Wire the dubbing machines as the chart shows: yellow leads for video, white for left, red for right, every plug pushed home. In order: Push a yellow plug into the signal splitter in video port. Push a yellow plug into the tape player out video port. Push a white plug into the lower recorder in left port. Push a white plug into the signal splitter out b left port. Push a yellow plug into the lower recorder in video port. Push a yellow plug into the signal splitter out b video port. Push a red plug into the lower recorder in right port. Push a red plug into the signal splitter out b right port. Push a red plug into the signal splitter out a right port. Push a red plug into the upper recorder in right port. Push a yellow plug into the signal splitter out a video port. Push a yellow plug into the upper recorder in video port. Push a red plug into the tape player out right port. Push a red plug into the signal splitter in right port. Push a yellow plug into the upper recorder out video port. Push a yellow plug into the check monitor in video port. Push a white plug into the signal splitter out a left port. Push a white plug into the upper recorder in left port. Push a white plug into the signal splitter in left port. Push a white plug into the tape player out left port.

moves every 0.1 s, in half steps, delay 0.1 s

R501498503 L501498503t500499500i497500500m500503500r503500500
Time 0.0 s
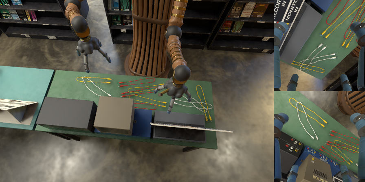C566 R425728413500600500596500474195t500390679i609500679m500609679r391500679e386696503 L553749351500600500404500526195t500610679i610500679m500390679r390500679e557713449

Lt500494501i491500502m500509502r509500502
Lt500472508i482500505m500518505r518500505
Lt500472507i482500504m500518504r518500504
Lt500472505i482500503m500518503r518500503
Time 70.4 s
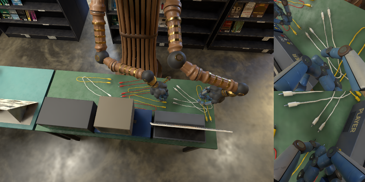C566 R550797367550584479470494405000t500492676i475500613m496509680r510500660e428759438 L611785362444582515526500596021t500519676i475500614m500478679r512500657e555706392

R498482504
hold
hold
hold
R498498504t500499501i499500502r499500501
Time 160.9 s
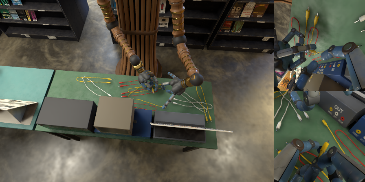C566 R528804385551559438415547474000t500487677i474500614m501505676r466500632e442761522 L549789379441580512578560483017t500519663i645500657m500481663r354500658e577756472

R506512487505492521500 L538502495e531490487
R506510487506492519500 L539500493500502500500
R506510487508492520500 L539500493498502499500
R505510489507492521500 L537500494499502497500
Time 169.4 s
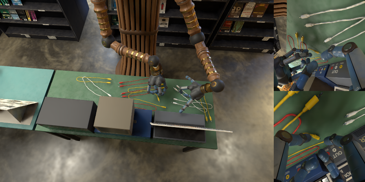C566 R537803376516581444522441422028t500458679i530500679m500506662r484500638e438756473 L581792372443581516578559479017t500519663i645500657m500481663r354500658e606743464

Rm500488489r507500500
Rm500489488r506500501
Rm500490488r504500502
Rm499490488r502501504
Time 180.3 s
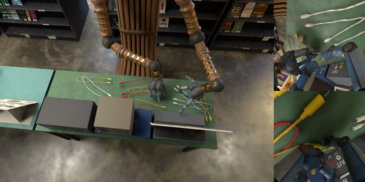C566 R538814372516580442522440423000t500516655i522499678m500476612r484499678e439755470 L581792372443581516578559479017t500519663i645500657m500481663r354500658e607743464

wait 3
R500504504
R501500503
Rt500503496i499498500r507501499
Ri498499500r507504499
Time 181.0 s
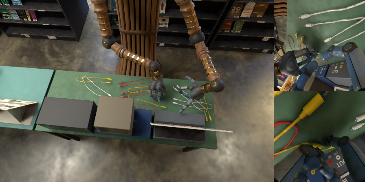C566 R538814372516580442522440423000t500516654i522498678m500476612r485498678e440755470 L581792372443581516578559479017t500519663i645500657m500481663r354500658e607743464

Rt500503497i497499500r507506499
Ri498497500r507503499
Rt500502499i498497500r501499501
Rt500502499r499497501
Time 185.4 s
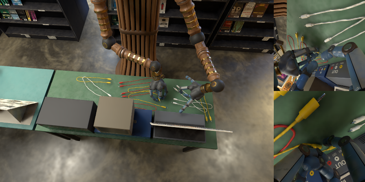C566 R540814372516581443522441423000t500517652i524500679m500476612r476500679e440754468 L581792372443581516578559479017t500519663i645500657m500481663r354500658e606743464

Rt500502499
Rt500502499i493500500r507499500
Rt500502500i493500499r507499499
Rt500502500i493500499r507499499
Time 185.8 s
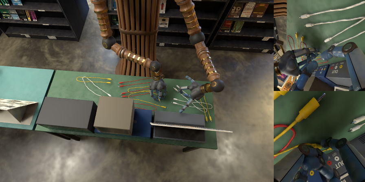C566 R540814372516581443522441423000t500516654i518500679m500476612r482500679e440754468 L581792372443581516578559479017t500519663i645500657m500481663r354500658e606743464

Rt500503498i493500499r507498499
Rt500504495i495500500r507498499
Rt500504494i494500499r507498499
Ri493499499r507498498
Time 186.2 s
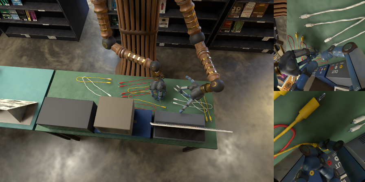C566 R540814372516580443522441423000t500516654i513500680m500476612r488500680e440754468 L581792372443581516578559479017t500519663i645500657m500481663r354500658e606743464

Rt500503496i492499498r509498497
Ri490499496r510498496
Ri489499494r512499494
Ri492499495r509499494
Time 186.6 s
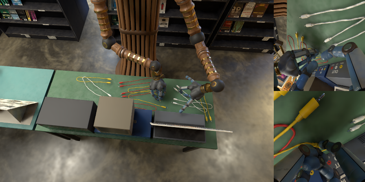C566 R540814372516580443522441423000t500517652i512500681m500476612r489500681e440754468 L581792372443581516578559479017t500519663i645500657m500481663r354500658e606743464

R497500501t500502498i495499496r506499496
R497492501t500502499i496499497r503499497
R497484501
R498478504t500502500i496501497r502501498
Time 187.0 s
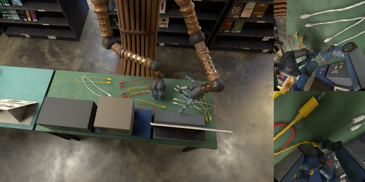C566 R540813372516581443522441423000t500517653i510500679m500476612r490499679e440754468 L581792372443581516578559479017t500519663i645500657m500481663r354500658e607743464

R498480504t500502500i499501499
R499486502t500502500i500501500r499501500
R499490502t500503498i501500501r499500501
Rt500504495
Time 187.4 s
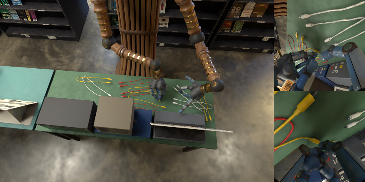C566 R540809372516581443522441423000t500515656i509500678m500476612r490500678e440754468 L581791372443581516578559479017t500519663i645500657m500481663r354500658e606743464

Rt500504494
hold
Rt500503496
Ri507500501r493500501
hold
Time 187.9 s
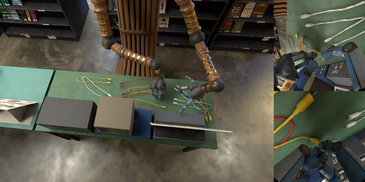C566 R540809372516581443522441423000t500517652i510500679m500476612r490500679e440754468 L581792372443581516578559479017t500519663i645500657m500481663r354500658e606743464

Ri507500501r493500501
Rt500502498i507500500r494500500
Rt500502499i504500499r497500499
Rr498500499
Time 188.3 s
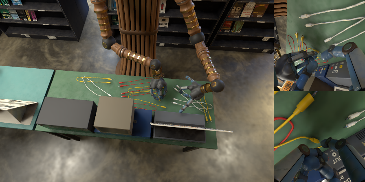C566 R540809372516581443522441423000t500517652i519500679m500476612r481500680e440754468 L581792372443581516578559479017t500519663i645500657m500481663r354500658e606743464

Rt500502500
Rt500502500
Rt500502500
Rt500503498
Rt500504495
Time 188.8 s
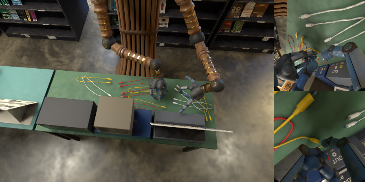C566 R540809372516581443522441423000t500515656i520500679m500476612r480500679e440754468 L581792372443581516578559479017t500519663i645500657m500481663r354500658e606743464

Rt500504494
hold
R498500504496500498500t500503496
R497504505488500496500
R496508507480500495500
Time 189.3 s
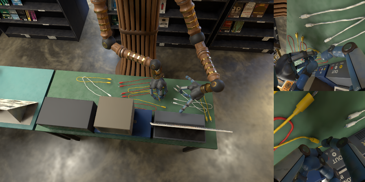C566 R540809372516580442522440423000t500517652i520500679m500476612r480500679e440754468 L581792372443581516578559479017t500519663i645500657m500481663r354500658e606743464

R496516507479502494500
R496520507480502495500t500502498
R499522506486500497500t500502499
R500518504492500498500
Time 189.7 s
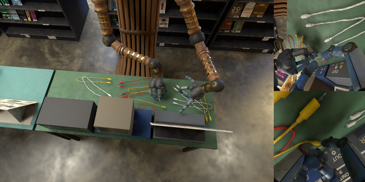C566 R540812373519571432519429432000t500517652i520500679m500476612r480500679e439758478 L581791372443581516578559479017t500519663i645500657m500481663r354500658e606743464

Rt500502500
hold
Rt500502500i500499500
Rt500503498i499498500r499498501
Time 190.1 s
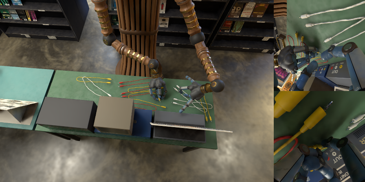C566 R540815373519568429518427434000t500516655i520501679m500476612r480501679e439758480 L581792372443581516578559479017t500519663i645500657m500481663r354500658e607743464

Rt500504495i494498500r505498500
Ri493498499r507498499
Rt500504495i493498499r507498499
Rt500503496i493498499r507498499
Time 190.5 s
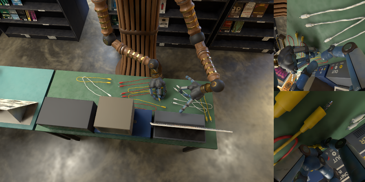C566 R540814373519568429518427434000t500516654i516500679m500476612r484500679e439758480 L581792372443581516578559479017t500519663i645500657m500481663r354500658e607743464

Ri493499499r507498499
Ri493499499r507498499
Ri493499499r507499499
R497502501
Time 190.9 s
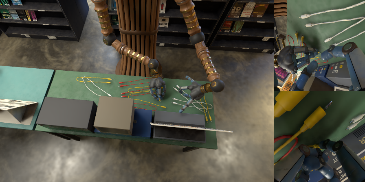C566 R540814373519568429518427434000t500517652i512500680m500476612r488500680e439758480 L581791372443581516578559479017t500519663i645500657m500481663r354500658e606743464

hold
hold
R497496501t500502500i500499499r500499498
R497488501i503498500r498498499
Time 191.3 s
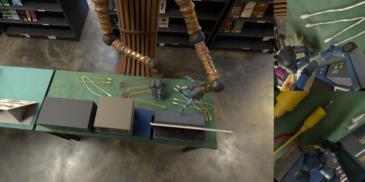C566 R540814373519568429518427434000t500517652i512501681m500475611r488501681e439758481 L581792372443581516578559479017t500519663i645500657m500481663r354500658e607743464

R497482501t500502501i505498500r497498500
R499478502t500503499i502499499r502499498
R498482504t500504495i497501498r503501498
R499486502i495501498r504501499e496496487
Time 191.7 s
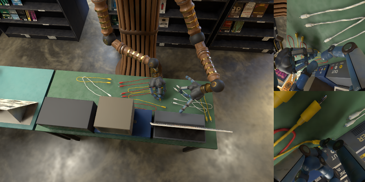C566 R540811373519568429518427434000t500515656i515499680m500477612r487499680e439758481 L581792372443581516578559479017t500519663i645500657m500481663r354500658e607743464

R499492502
Rt500503496
hold
hold
Rt500502498 Lt500515505i497500502r497500497
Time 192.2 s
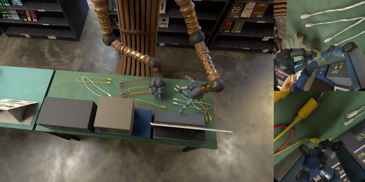C566 R540809373519568429518427434000t500517652i510500679m500476612r490500679e439758480 L581792372443581516578559479017t500519663i645500657m500481663r354500658e606743464

Li485500511r513500510
Rt500502499 Lt500515504i485500511r515500512
Lt500512502i484500511r515500511
Rt500502500 Li484500509r516500510
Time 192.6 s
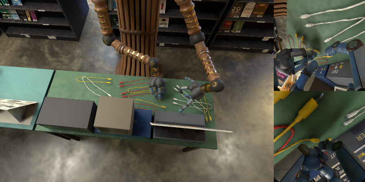C566 R540809373519568429518427434000t500517653i510500679m500476612r490500679e439758480 L581792372443581516578559479032t500534668i634500666m500481663r363500665e606743464

Li485500508r517500509
Rt500502500 Li488500506r517500509
Rt500503498 Li490500504r517500508
Rt500504495 Lt500500499r518500507
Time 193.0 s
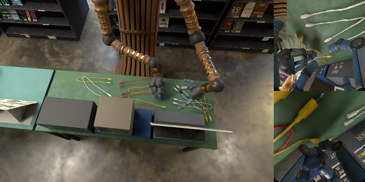C566 R540810373519568429518427434000t500515656i510500679m500476612r490500679e439758480 L581792372443581516578559479041t500542669i617500676m500481663r382500676e606743464

Li495500501r518500506
Rt500504494 Li495500501r518500505
Li495500501r518500504
Ri507500501r493500501 Li495500500r519500503
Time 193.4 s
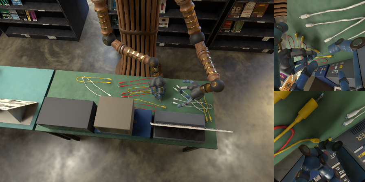C566 R540810373519568429518427434000t500517653i510500679m500476612r490500679e439758480 L581792372443581516578559479041t500542668i609500678m500481663r404500684e606743464

Li495500500r519500502
Rt500502498i507501501r493500501 Li495500500r519500501
Rt500502499i505501500r493500501 Lt500504504i494500500r519500500
Rr495500500 Lt500511509r518500499
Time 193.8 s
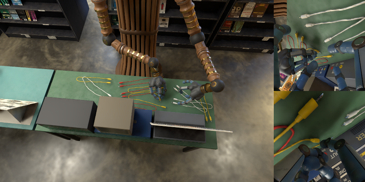C566 R540810373519568429518427434000t500517652i517500680m500476611r484500680e439758480 L581792372443581516578559479040t500541668i602500679m500481663r428500688e606743464

Rt500502499r498500499 Lt500509508r518500498
Rt500502499i501500500 Lt500508506r516500498
Rt500502500 Lr512500497
Rt500502500 Lr509500497
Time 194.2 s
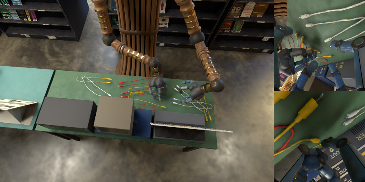C566 R540810373519568429518427434000t500516654i519500679m500476611r480500679e439758480 L581792372443581516578559479051t500552678i597500679m500481663r450500686e606743464

Rt500503498 Lr506500497
Rt500504495 Lr506500497
Rt500504494 Lr505500497
Lr505500497
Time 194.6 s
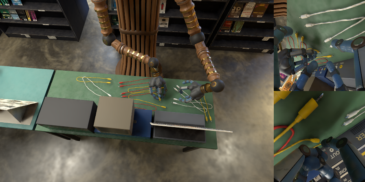C566 R540810373519568429518427434000t500516655i520500679m500476612r481500679e439758480 L581792372443581516578559479053t500555679i597500679m500481663r460500682e606743464

Rt500503496
R500504500506498501500
R501510498513496504500
R501510498517496506500
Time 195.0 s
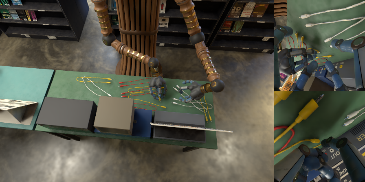C566 R540810373519570431519428433000t500517652i520500679m500476612r481500679e439758479 L581791372443581516578559479053t500555679i597500679m500481663r464500679e606743464

R501510498520496505500t500502499
R501510498518496504500
R502508501514496503500t500502499
Rt500502499
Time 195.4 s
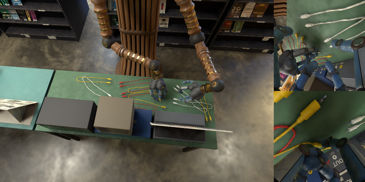C566 R541813373518579441524438425000t500517653i520500679m500476612r481500679e439755470 L581792372443581516578559479053t500555679i597500679m500481663r464500679e606743464

R499498502t500502500
Rt500502500r499500500
Rt500503498
Rt500504495i493500499r507500499
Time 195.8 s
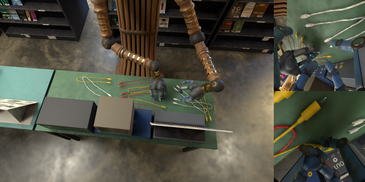C566 R541814373518581444525441423000t500515656i520500679m500476612r481500679e439754468 L581791372443581516578559479053t500555679i597500679m500481663r464500679e606743464

Rt500504494
Ri493500500r507500499
Rt500503496i497500500r503500500
hold
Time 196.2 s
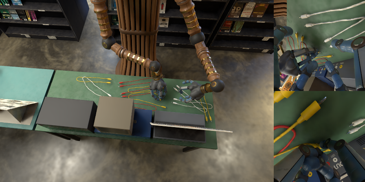C566 R541814373518581444525441423000t500517653i514500679m500476612r487500678e439754468 L581792372443581516578559479053t500555679i597500679m500481663r464500679e606743464

Ri498499499r502500501
Rr503500500
Rt500502499i497499499
Rr503500499
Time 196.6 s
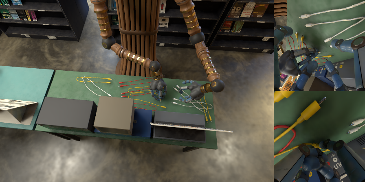C566 R541814373518581444525441423000t500517652i513500679m500476611r487500680e439754468 L581792372443581516578559479053t500555679i597500679m500481663r464500679e606743464

Rt500502499i496499498r503499498
Rt500502499r503499497
hold
hold
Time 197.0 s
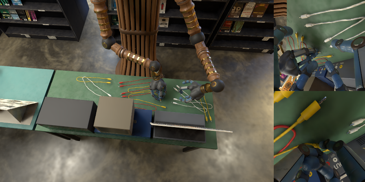C566 R541814373518581444525441423000t500516654i512500679m500476611r488500679e439754468 L581792372443581516578559479053t500555679i597500679m500481663r464500679e606743464

Lm500507500
Lm500512491
Lm500512490
Lm500512490
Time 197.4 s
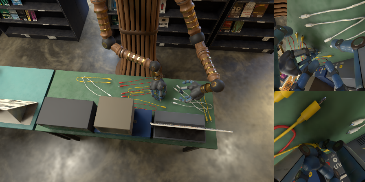C566 R541814373518581444525441423000t500516655i512500679m500476612r487500679e439754468 L581792372443581516578559479045t500555679i597500679m500490658r464500679e606743464

Lm500511489
Lm500510489
Lm500510489
Lm500509488
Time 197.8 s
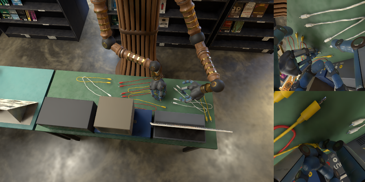C566 R541814373518581444525441423000t500516654i512500679m500476612r487500679e439754468 L581792372443581516578559479032t500555679i597500679m500503645r464500679e606743464

Lm500508488
Lm500508488
Lm500507490
Lm500507491
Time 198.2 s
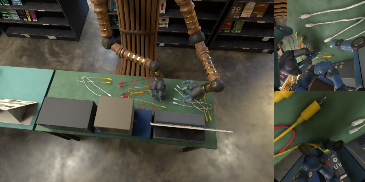C566 R541814373518581444525441423000t500516654i512500679m500476612r487500679e439754468 L581792372443581516578559479022t500555679i597500679m500513631r464500679e606743464

R497500501500498500500 Lm500506492
R497498501502492501500 Lm500506492
R496498503502484501500 Lm500506492
R495498502504476502500t500504496i501500500r500501501 Lm500506492
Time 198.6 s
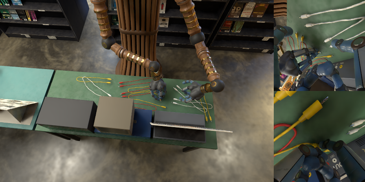C566 R541814373520581445529442424000t500516655i512500679m500476612r487500679e439754468 L581792372443581516578559479014t500555679i597500679m500521621r464500679e606743464

R495498502504472502500t500504495r501501501 Lm500504494
R496498500504472502500
R496498500504470502500i499499500r502501500e479490476
R496498498505470503500i497498499r502500499
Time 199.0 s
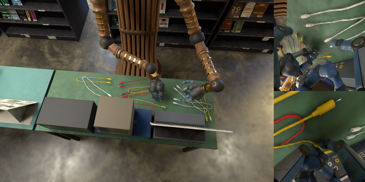C566 R541814373530583452545444430000t500517652i514501679m500476612r488501680e435754468 L581791372443581516578559479009t500555679i597500679m500526614r464500679e606743464

R496498498505470503500i496498499r502499498
R497498501504470502500
R495498502504470502500
R495498502505470503500t500502499i499500499r500500499
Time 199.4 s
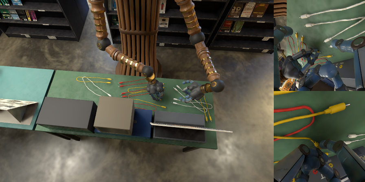C566 R541814373538585462561447441000t500517652i513500680m500476611r487500679e431752463 L581792372443581516578559479009t500555679i597500679m500526614r464500679e606742464

R496498500504472504500i499499498
R498498499503472504500t500502500r501501499
R498498499503470504500t500502500i497499497r503501499
R496498498503470504500t500502500
